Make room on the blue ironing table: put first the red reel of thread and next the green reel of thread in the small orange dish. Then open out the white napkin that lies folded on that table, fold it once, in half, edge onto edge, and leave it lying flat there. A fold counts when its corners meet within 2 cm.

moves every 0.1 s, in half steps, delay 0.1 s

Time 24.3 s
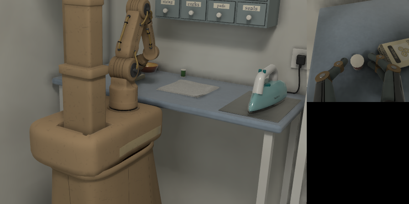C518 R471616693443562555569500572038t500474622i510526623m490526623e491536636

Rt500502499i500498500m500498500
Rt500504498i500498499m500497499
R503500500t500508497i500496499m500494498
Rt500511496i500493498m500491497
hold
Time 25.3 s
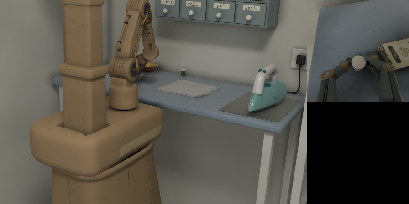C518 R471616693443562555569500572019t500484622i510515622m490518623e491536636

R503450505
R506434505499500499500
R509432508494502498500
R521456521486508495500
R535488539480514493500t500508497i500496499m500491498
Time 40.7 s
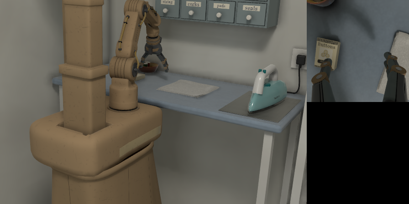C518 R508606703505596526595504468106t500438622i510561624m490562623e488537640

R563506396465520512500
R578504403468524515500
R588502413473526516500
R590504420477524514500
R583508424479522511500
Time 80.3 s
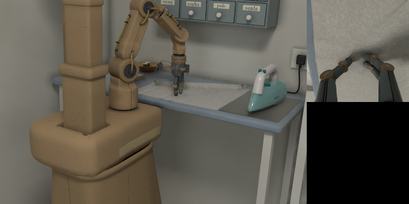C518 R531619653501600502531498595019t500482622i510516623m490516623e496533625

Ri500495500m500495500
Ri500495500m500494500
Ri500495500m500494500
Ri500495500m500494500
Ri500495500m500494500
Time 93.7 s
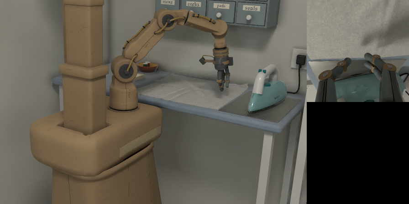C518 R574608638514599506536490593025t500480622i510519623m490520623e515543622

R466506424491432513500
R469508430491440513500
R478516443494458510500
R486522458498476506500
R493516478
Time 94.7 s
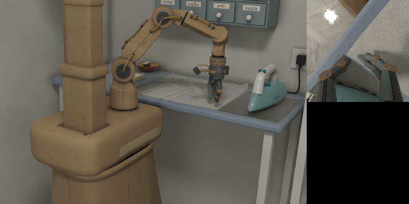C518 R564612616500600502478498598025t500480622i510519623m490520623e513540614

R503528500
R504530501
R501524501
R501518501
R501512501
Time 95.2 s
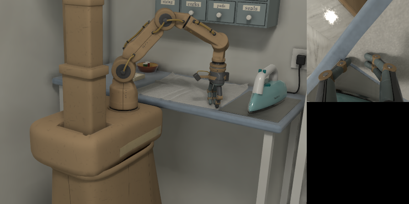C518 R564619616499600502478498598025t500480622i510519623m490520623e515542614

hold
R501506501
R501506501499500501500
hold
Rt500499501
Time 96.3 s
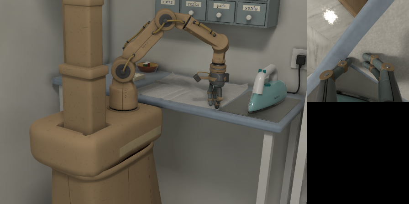C518 R564619615499600502478498598019t500481622i510515623m490515623e516542614

Ri500496500m500495500
Rt500499501i500495500m500495500
Rt500499501m500495500
Rt500499501i500495500m500495500
Ri500495500m500494500
Ri500495500m500494499
Ri500495500m500494499
Ri500495500m500494499
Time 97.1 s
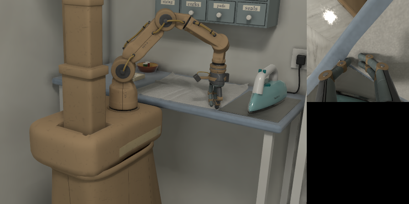C518 R564619615499600503478497597012t500480622i510506623m490506624e516543614

Ri500495500m500495500
Ri500497500m500498500
Rt500504499i500497498m500498499
Rt500508498i500495497m500496497
R501506501500500500500t500514495i500491495m500492495
R502506504497500500500t500515495i500491495m500491495
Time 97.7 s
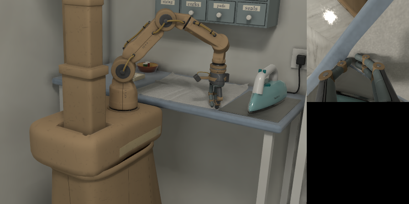C518 R564619615499600503478497597003t500481621i510500622m490499622e516543614

hold
Rt500498503i500503503m500503503
Rt500498503
Rt500499503m500503503
Rt500501502
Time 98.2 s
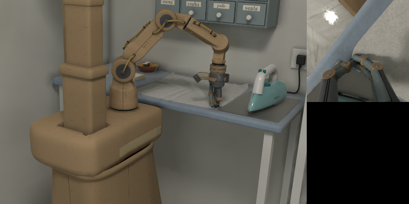C518 R564619616499600502478498598000t500490620i510497621m490497621e516543614

Rt500502501
Rt500503501
Rt500503501
Rt500504501
Rt500505500
R500506503t500502499i500499499m500499499
R500506503t500508496i500494497m500494497
R500500503t500514492i500489494m500489494
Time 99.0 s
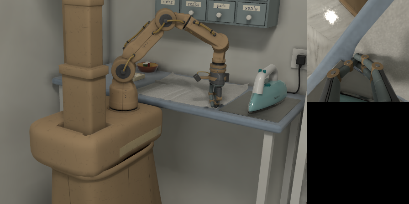C518 R565619615499600501478499598000t500492623i510499623m490499623e516542614

R500492503t500516491i500488493m500488493
R501486501
R500488500t500513493i500489494
Ri500490495
hold
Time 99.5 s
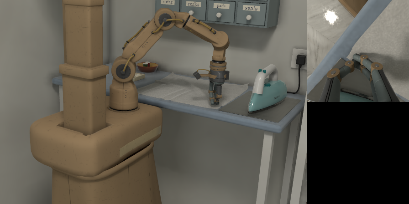C518 R564617616499600502478498598000t500496621i510497622m490497622e515542614

Rt500508496i500498497m500498497
Rt500507497m500498498
hold
Rt500506497i500497498m500497498
Rt500502498i500501499m500501499
Rt500492500i500510501m500511500
Rt500484501i500519501m500518501
Rt500482502i500520502m500519502
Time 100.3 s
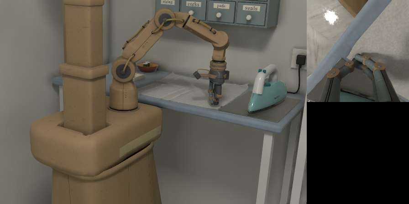C518 R564617616499600502478498598000t500495620i510502621m490501622e515542614

Rm500515501
Rt500494501
Ri500503500
Rm500501500
hold
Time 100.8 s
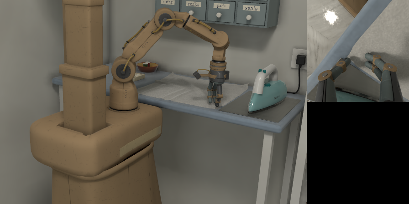C518 R564617616499600502478498598028t500478622i510521623m490521623e515542614

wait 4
R500500503
hold
hold
R500508506
R501516508503500500500
R499516507
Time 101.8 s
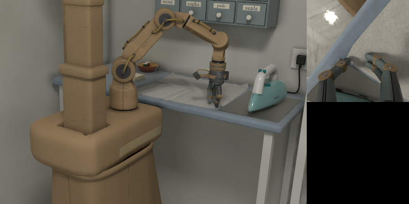C518 R564618616499600502478498598028t500478622i510521623m490521623e515542614

R500510503
R500508503
hold
hold
R500506503500500500500t500502500i500497500m500497500
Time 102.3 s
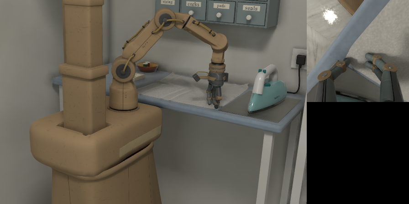C518 R564619617500600502478498597028t500478622i510521623m490521623e515542614

Rt500504500i500495500m500495500
hold
Rt500499500i500495500m500495500
Rt500503499i500498499m500498499
Rt500510497i500494498m500494498
Rt500516495i500490496m500490496
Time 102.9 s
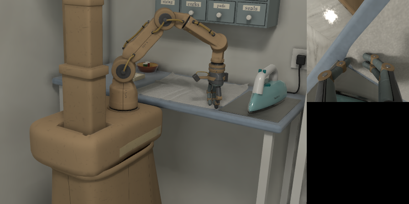C518 R564619617500600502478498597023t500478622i510516623m490515623e515542614

Rt500516494i500489496m500490496
Rt500512496i500491497m500492497
Ri500494499m500494499
Rt500504500i500496500
Rt500501501
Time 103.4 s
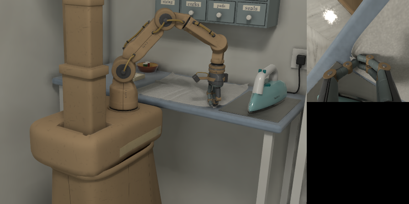C518 R564620617500600502478498597000t500495616i510505619m490504619e515542614

Rt500499502i500500501m500500501
Rt500498502
Rt500503500i500497500m500497500
Rt500506498i500494498m500494498
Rt500507497m500493498
Rt500507497i500494498m500494498
Ri500494498m500495498
Rm500495498
Ri500493497
Rt500506497
R503500500
R503490503m500496498
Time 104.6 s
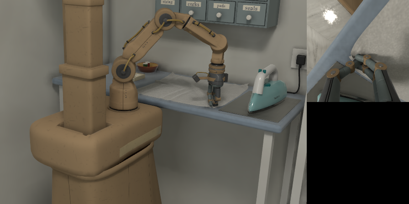C518 R564620617500600502478498597000t500498618i510501620m490499619e515542614

R503476505
R508472515t500505498
R514476526i500495498m500495498
R513486525
hold
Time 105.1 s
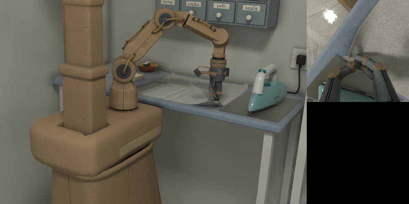C518 R566614620500600502478498597000t500500617i510500620m490499619e515542616

Rt500506497i500494497m500495498
hold
hold
Ri500493497
R499502499t500504498i500495498m500496498
R495504493t500494502i500506501m500507502
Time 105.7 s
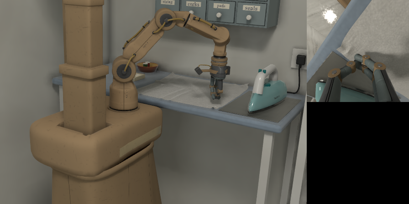C518 R566614622500600502478498597000t500500618i510500620m490498620e515542616

R492506488t500480504i500519503m500520503
R492506485t500475504i500519502m500522503
R491506486i500521502m500521502
R492506488499500501500m500513501
R495506490
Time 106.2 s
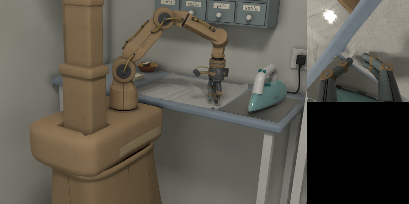C518 R564615618500600503478497597023t500479622i510517623m490517623e514541615

R497510495i500503500
R500514500t500501500
R501514501t500501500
R501512501
R501512501
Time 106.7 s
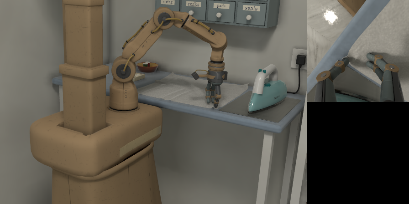C518 R563618617499600502478498597034t500475622i510524623m490524623e514541614

R501508501
hold
R501504501
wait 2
Rt500504500i500495500m500494500
R501506501
R501506501501500501500i500495500
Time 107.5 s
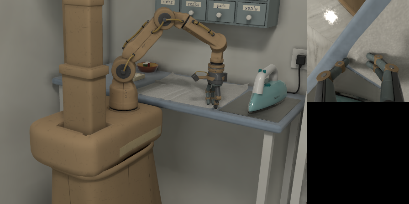C518 R563619617500600502478498597032t500476622i510523623m490523623e515542614

Rt500500501i500495500m500494500
Rt500499500i500495500m500494500
Ri500495500m500494500
Ri500495500m500494500
Ri500495500m500493499
Ri500495500m500498499
Ri500494500
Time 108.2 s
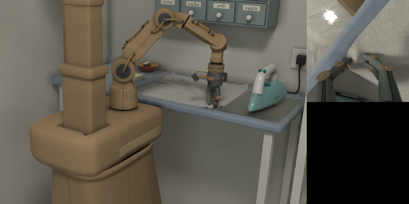C518 R563619617500600502478498597025t500475622i510514623m490516624e515542614

Ri500494500
hold
Rt500503500i500497499m500498500
Rt500507499i500495498m500495499
Rt500510498i500493497m500492498
Rt500510498i500493497
Rt500509498m500495498
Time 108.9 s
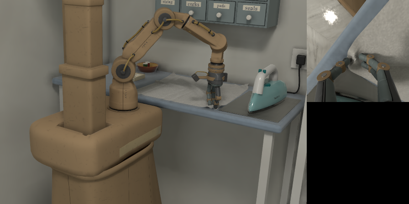C518 R563619617499600502478498597017t500478622i510507622m490511622e515542614

Ri500496499m500496499
Rt500505499
Ri500497500m500497500
Rt500503500i500497500m500497500
Rt500503500m500497500
Rt500503500i500497500m500497500
Ri500497499
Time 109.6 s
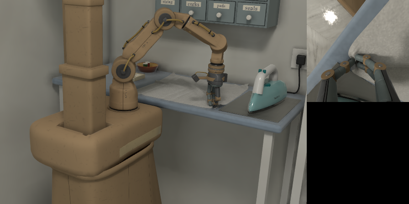C518 R563620617499600502478498597000t500488620i510500621m490503621e515542614

Rt500503499i500496499m500497499
Rt500503499
Rm500497499
Rm500498500
Rt500502500i500498499
hold
R501500501t500503500
R501498501i500497499m500498499
Rt500503499
Rt500503499i500496499m500497499
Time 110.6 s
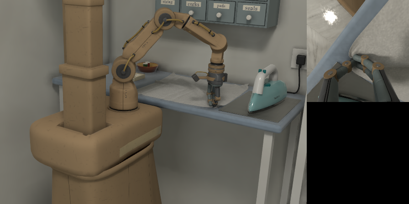C518 R563619617499600502478498597000t500491620i510497621m490501621e515542614

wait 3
R500496500t500504499m500497499
R501492501
R503488503
R505484507i500496499m500496499
R505480512t500504498
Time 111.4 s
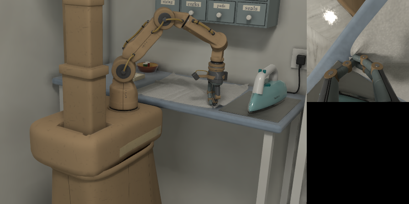C518 R563618617499600502478498597000t500492620i510496621m490500621e514541614

R507478517
R505484512t500505498i500495498m500496498
Rm500496498
hold
hold
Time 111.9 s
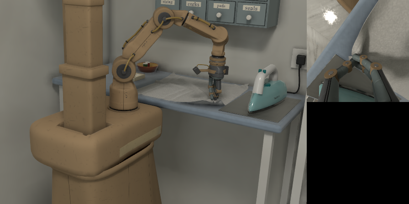C518 R564613620499600502478498597000t500492620i510496622m490499622e514541615

hold
hold
Rm500497499
R500502500500506500500t500503499i500499499m500500499
R501502499500514500500t500495501i500511501m500511502
R501502499500524500500t500486502i500518501m500521502
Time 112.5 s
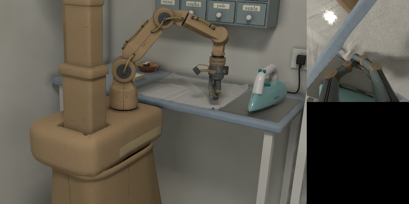C518 R564613620499600502479498598000t500492620i510496622m490498621e514541615

R499504499500530500500t500483502i500522501m500524502
R499504499500532500500t500486501i500522501m500519501
R499504499500532500500
R499504499500532500500m500506500
R499504499500534500500
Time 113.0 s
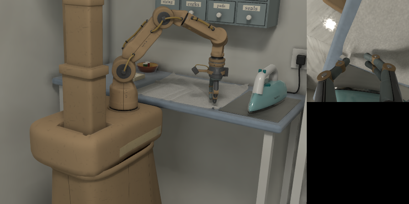C518 R564614619500600502506498600031t500476622i510521623m490522623e513541615

R499504499500534500500
R498504496500532500500
R498504496500532500500
R499504499500532500500
R500504500500530500500
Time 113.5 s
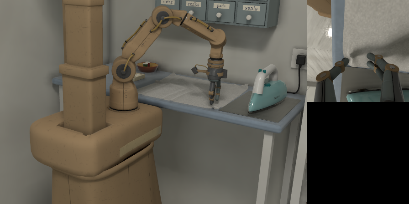C518 R563615618501600502537497593036t500474622i510525623m490525623e513540615

R500504500500524500500
R500506500500514500500
R500510500500506500500
R500512500
R501512501
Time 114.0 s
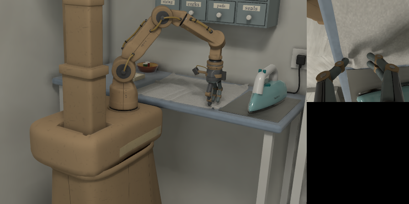C518 R563617618501600502553497585036t500474622i510525623m490525623e513540615

R501512501
R501512501
R501508501
R501506501
hold
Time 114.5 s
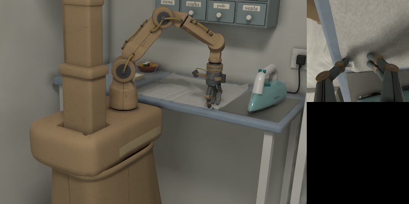C518 R562619618501600502553498585035t500475622i510525623m490525623e513541615

hold
R501506501t500504501i500495500m500495500
hold
Ri500495500m500495500
R503508503t500505500i500495500m500495500
R503508503t500505500i500495500m500495500
Rt500501500i500495500m500495500
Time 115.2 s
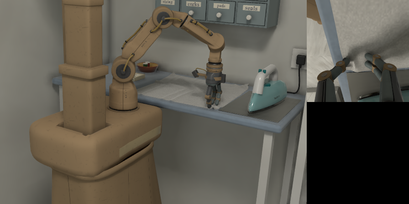C518 R562619618501600502553498585029t500476622i510520623m490520623e513541615

Ri500495500m500495500
Ri500495500m500495500
Ri500494500m500495500
Rt500501500i500494500m500495500
Ri500494500m500495500
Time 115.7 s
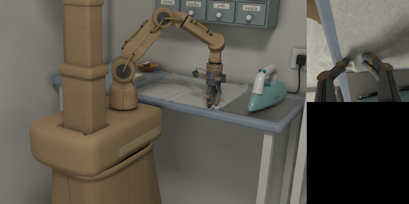C518 R562619618501600502553498585023t500476622i510514624m490513623e513541615

Rt500501500i500494500m500495500
Ri500498499m500495500
Rt500501500m500494500
Rm500494500
Rm500494500
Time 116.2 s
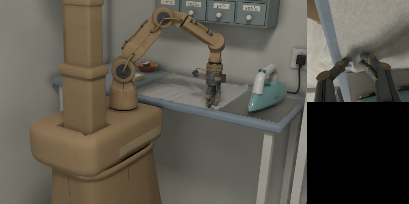C518 R562619618501600502553498585019t500475622i510511623m490507624e513541615

Rm500498499
Rt500505499i500497499m500496498
Rt500510498i500493498m500493497
Rt500513497i500491497m500492496
hold
Rt500509497i500495498m500495497
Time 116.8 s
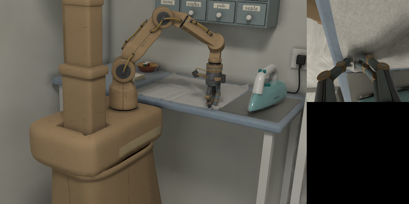C518 R562619618501600502553498585008t500480621i510505621m490499621e513541615

Rt500506499i500496499m500496499
hold
Rm500496499
Rt500505499i500497500m500495499
R503502503i500497499m500495498
R501498501t500506498
R503492503i500497499m500494498
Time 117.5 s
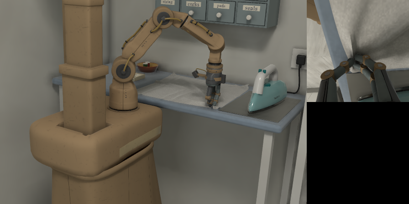C518 R562619618501600502553497585000t500486620i510500620m490496621e513541615

R504484504t500506498i500497499
R506478508t500506498
R509470516i500497499
R508472518t500507498
R505486510
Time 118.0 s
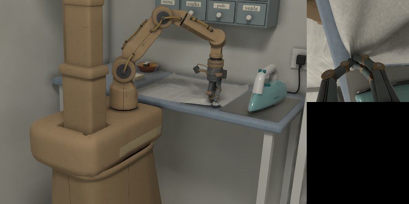C518 R564614620501600502553497585000t500487620i510498620m490496622e513540615

hold
Ri500497499
Rt500507497
R508494509
R519480527
R525470544
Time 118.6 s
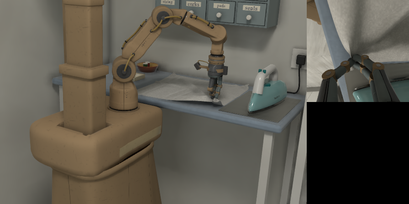C518 R565612622501600502553497585000t500487621i510498620m490496622e513540616

R532466555501500499500
R535466557501500496500
R536470562502500494500
R538474563504500490500
R539480564506500484500
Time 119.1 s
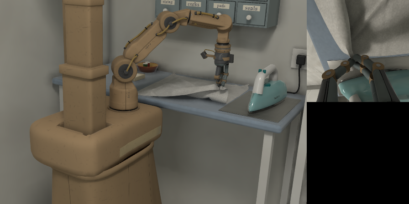C518 R573603636504600503553496585000t500487621i510498620m490496622e519546622

R538488566509500481500
R538496566510500480500
R538504566513500477500
R539512564515500474500
R538520563517500472500
